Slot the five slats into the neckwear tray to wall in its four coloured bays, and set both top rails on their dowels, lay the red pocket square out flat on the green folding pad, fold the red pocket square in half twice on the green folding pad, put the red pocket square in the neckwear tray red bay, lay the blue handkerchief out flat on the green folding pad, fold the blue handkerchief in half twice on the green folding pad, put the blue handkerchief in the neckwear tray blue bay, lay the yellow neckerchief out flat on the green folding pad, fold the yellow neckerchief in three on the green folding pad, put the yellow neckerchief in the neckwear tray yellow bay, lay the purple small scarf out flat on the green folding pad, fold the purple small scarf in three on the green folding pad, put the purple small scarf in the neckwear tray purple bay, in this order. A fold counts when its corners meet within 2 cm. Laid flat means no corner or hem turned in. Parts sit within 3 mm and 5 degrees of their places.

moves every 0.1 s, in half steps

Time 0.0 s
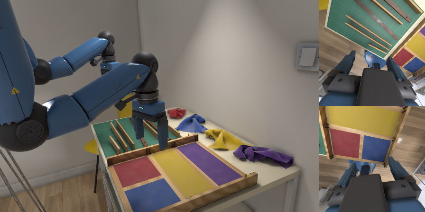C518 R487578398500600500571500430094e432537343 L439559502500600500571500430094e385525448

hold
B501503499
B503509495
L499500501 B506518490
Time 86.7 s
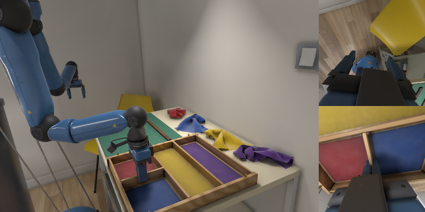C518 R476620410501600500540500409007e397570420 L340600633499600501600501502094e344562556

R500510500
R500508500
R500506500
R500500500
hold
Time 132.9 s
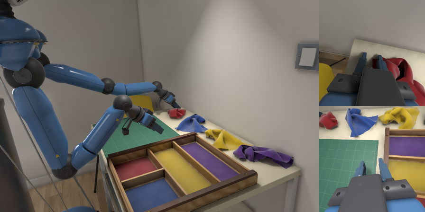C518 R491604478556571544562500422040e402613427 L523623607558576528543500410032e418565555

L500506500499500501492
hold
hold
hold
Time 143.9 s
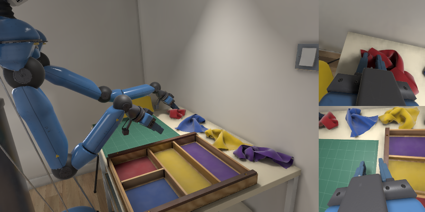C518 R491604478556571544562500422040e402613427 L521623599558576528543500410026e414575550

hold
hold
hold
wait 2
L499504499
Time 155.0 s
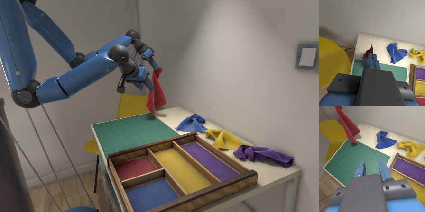C518 R481556482532567567590501456040e389539421 L491547575552582524542501409002e390526535

R482546505501476499500 L450498457497500506500
R482548505501476499500 L450500457497500506500
R480546504503478500500 L448498456497502506500
R479546505503478500500 L448496459497502506500
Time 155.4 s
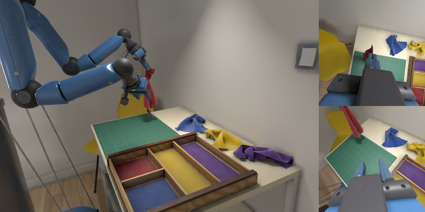C518 R478565483521566572596500471040e388539421 L481546567549584523541501409002e382531531

R479546505501478499500 L450496460
R483540504501480499500 L454498464497500503500
R486532503501484499500 L462498471497500503500
R490524502500488500500 L472498477499500504500
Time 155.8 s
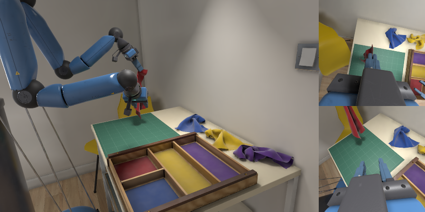C518 R473575484509564576599500488040e390539421 L469546558547586521541500409002e374534527

R492518500500490500500 L482500484
L491500492
hold
R499500501
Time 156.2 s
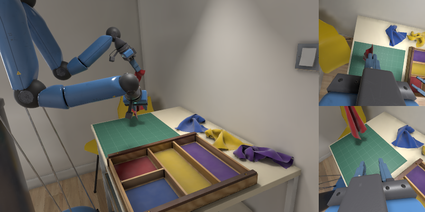C518 R472578484506564576600500492040e391539421 L467546556546586521541501409002e372535526

hold
hold
hold
hold
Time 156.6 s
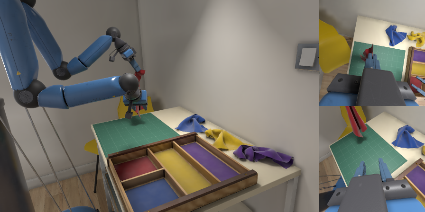C518 R472578484506564576600500492040e391539421 L467546556546586521541501409002e373535526

hold
hold
hold
hold
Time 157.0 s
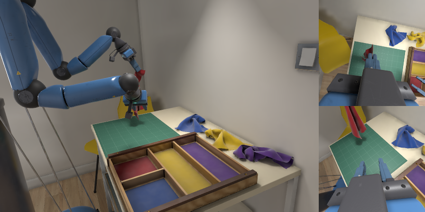C518 R472578484506564576600500492040e391539421 L467546556546586521541501409002e373535526

hold
hold
hold
hold
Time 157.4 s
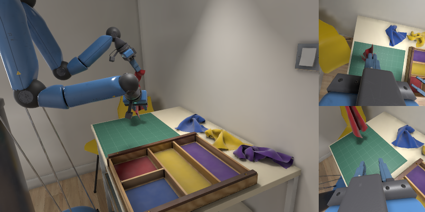C518 R472578484506564576600500492040e391539421 L467546556546586521541501409002e373535526

hold
hold
hold
hold
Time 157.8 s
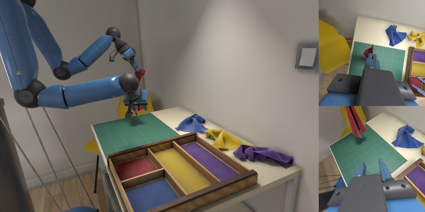C518 R472578484506564576600500492040e391539421 L467546556546586521541501409002e373535526

hold
hold
hold
hold
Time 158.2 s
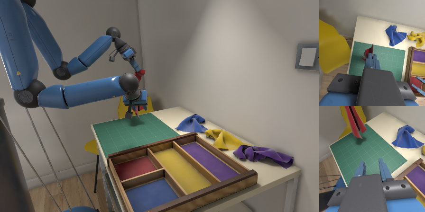C518 R472578484506564576600500492040e391539421 L467546556546586521541501409002e373535526

hold
hold
hold
hold
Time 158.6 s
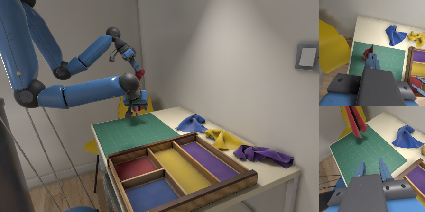C518 R472578484506564576600500492040e391539421 L467546556546586521541501409002e373535526

hold
hold
hold
hold
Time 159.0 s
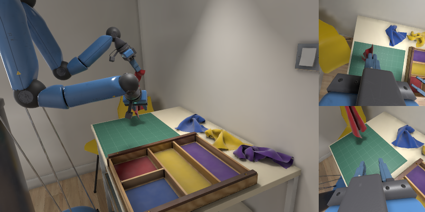C518 R472578484506564576600500492040e391539421 L467546556546586521541501409002e373535526

hold
hold
hold
hold
hold
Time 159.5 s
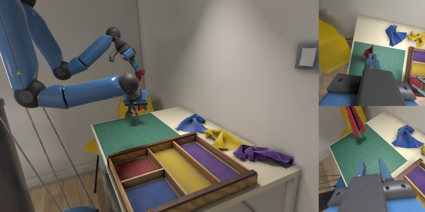C518 R472578484506564576600500492040e391539421 L467546556546586521541501409002e373535526

hold
hold
hold
hold
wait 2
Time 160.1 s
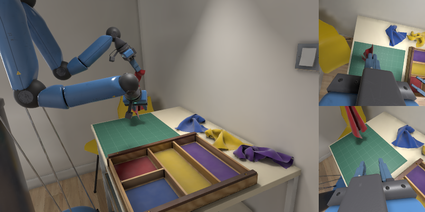C518 R472578484506564576600500492040e391539421 L467546556546586521541501409002e373535526

R499502501501500501500 L499498499500504500500
R497504503503500500500 L499498499500508500500
R495506506504500498500 L497498497499510499500
R492508509506500500500 L496496496499514499500
